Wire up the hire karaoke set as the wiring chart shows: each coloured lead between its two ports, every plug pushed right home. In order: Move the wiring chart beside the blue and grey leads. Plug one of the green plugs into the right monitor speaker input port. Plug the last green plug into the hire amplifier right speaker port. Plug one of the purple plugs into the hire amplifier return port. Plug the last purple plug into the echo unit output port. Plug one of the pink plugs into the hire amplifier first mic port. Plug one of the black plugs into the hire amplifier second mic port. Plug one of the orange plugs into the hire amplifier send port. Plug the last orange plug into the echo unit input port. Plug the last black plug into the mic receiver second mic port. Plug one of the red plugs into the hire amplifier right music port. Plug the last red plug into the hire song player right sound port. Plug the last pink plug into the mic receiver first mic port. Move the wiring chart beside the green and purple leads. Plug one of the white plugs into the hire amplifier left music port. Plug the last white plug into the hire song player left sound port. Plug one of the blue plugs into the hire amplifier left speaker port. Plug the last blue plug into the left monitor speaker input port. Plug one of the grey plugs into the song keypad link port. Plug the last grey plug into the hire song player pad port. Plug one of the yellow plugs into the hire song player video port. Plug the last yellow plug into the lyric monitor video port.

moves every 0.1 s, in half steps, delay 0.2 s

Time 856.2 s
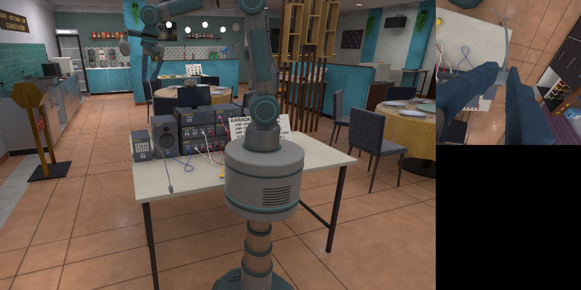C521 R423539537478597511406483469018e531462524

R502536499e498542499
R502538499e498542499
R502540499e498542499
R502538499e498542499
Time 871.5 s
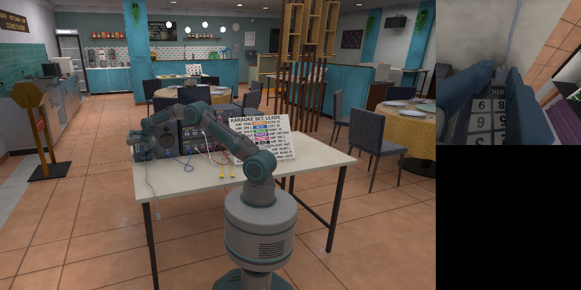C521 R379669635468593517409475467026e474580573

hold
R503494497
hold
hold
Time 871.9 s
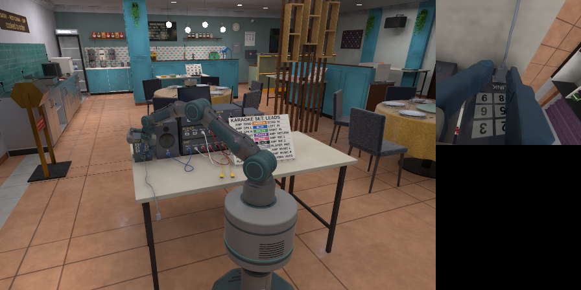C521 R380665633468593517409475467026e476576571

hold
R512486484500500500505
R522476468502500499500
R525468456507498497500
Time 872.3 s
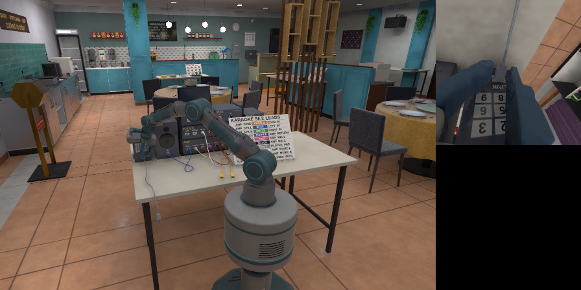C521 R380665633468593517409475467026e476576571

R523468454513498497500
R520472460520496493500
R518478463525494490500
R515484469530492490500
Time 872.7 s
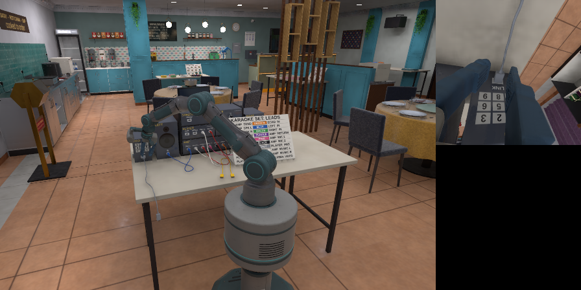C521 R385659625470592523409479464031e480567565

R513484471531492489500
R515482471532492488500
R514482471532492490500
R514484469532490488500
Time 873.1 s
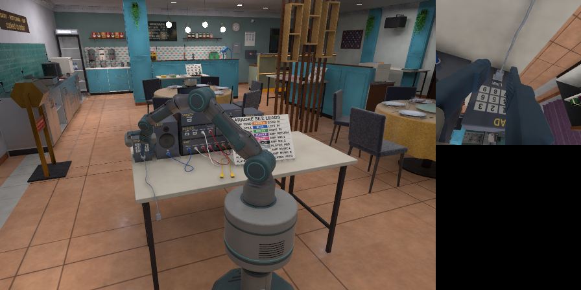C521 R387656619475588541410495456031e482560555

R515482467532490487500
R517482466529488487500
R519480464523484485500
R522480461517480483500
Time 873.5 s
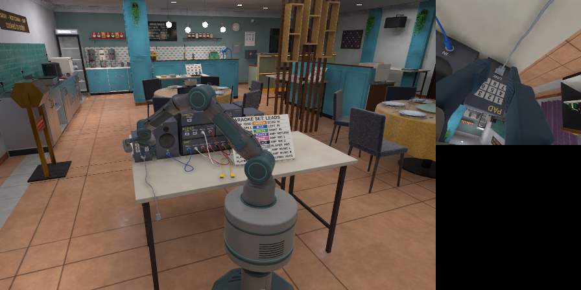C521 R390653612478578558414513451031e482556547

R524478456513478479500
R526476453511476478500
R524476450510476479500
R524476449509476479500
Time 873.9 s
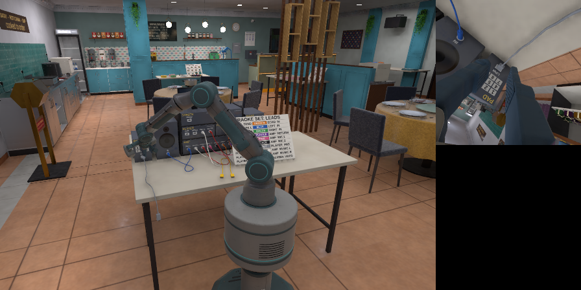C521 R394649604479574564425530441031e485552541

R523474450509476476500
R525474452508476476500
R524478453508476477500
R524478453509474477500
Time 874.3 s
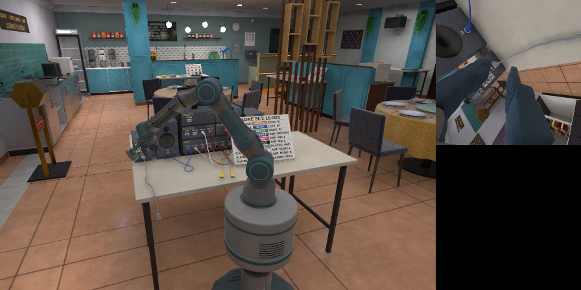C521 R399644593479572566443546431031e491547535

R525478453509474478500
R524476454508476479500
R525476453509476478500
R525478453509476476500
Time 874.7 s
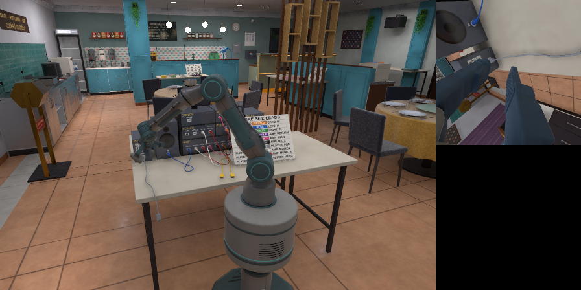C521 R404640584478572566465558426031e496543530

R524478452508476477500
R523486450509476477500
R521492453510476477500
R520504457509476478500
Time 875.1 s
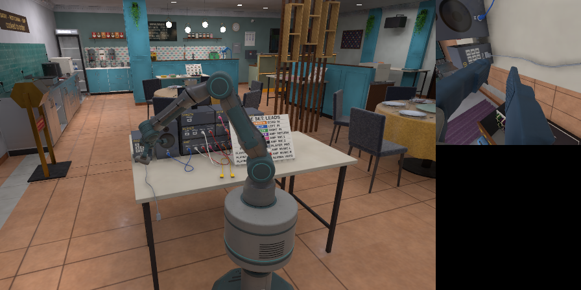C521 R408636574478571567489566426031e502539526

R520512460508476477500
R520518460510478476500
R518522458509478476500
R517524460510478476500
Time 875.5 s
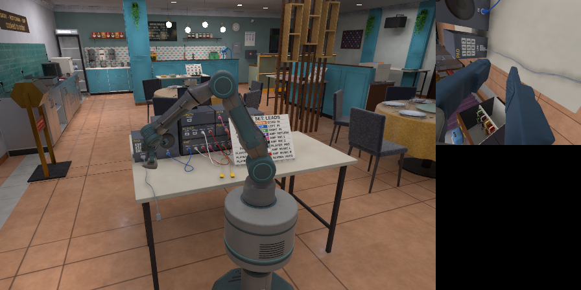C521 R412638565477570568514571431031e505538522

R518522462509476476500
R520522463509476475500
R520522463509476477500
R518522459510478478500
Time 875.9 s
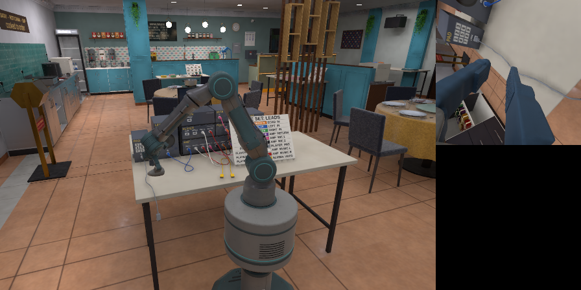C521 R416643557478569569538571441031e503539519

R518522459510478475500
R517520460510478475500
R517520462510476477500
R517520461508476477500
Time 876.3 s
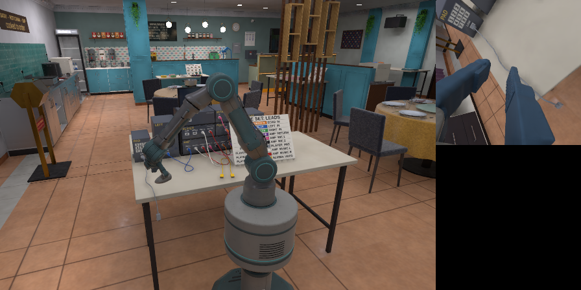C521 R419648549478567571559567455031e502540515

R518520464509476478500
R518520463509478477500
R519520462510478477500
R520520462510476476500
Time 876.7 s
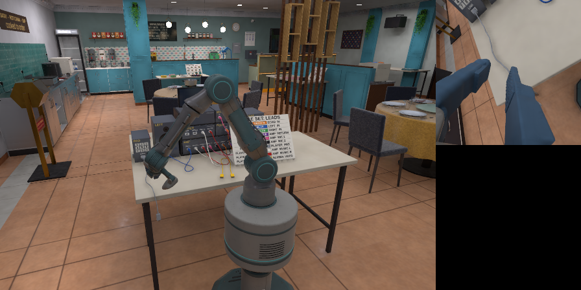C521 R422653541477566571576558471031e501541511

R522520463510476475500
R519524464510478476500
R514530465509478476500
R511540468507478475500
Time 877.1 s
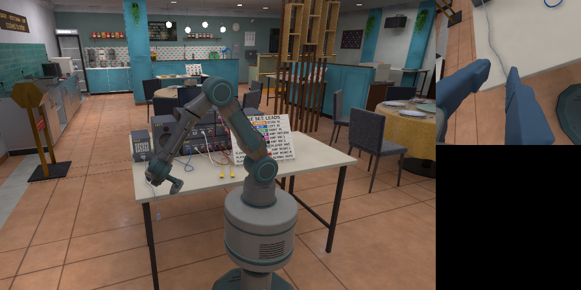C521 R426657533476565572589545489031e499542506

R510548474508478474500
R509554477508478475500
R509556480508478476500
R510556479507478475500
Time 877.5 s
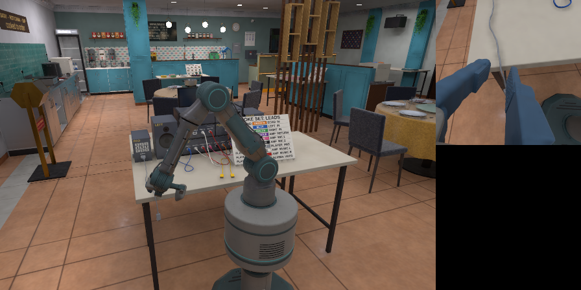C521 R428667527476564573596528507031e494546500

R509556478507478476500
R507556480505480478500
R506552487504484482500
R503542495503488486500
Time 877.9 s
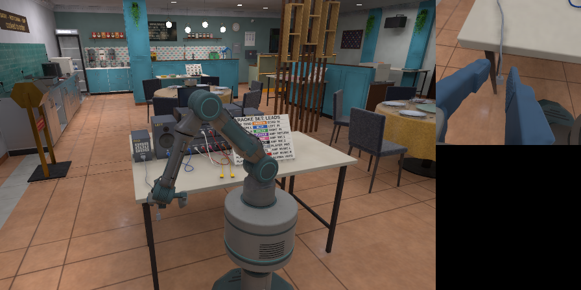C521 R429679522476564573597510524031e487553494

R502530499502492490500
R502516501501496496500
hold
hold
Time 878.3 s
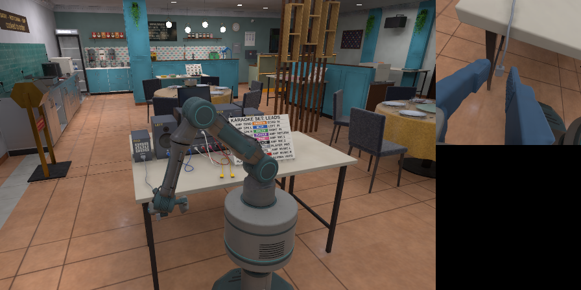C521 R430688521476564573595500531031e482560491

hold
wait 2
R501498503
hold
R501498503
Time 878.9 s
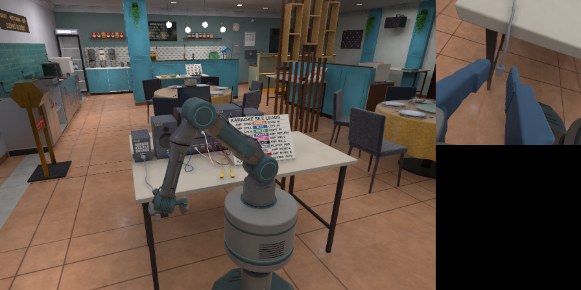C521 R430688521476564573595500532031e481560490

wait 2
R501504504498496499500
R501512511497494501500
R501516515495490502500
R498518516493488502500
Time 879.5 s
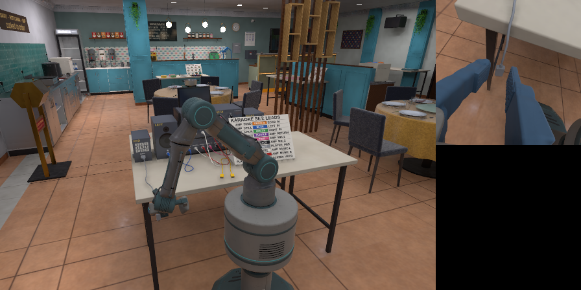C521 R430688521475565572595500533031e481560491

R497520518493486502500
R495522517493486502500
R496520516494488500500
R495518515496492500500
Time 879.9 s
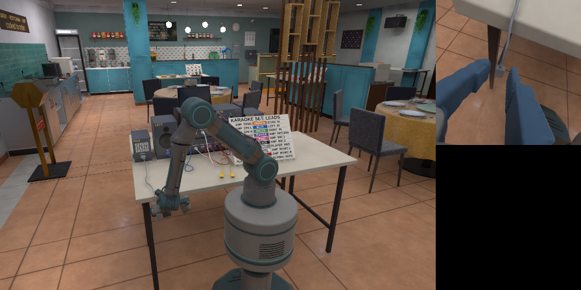C521 R429693525469567567592503540031e480560493

R493520519497494501500
R493520519
R493516519499498502500
R493512514
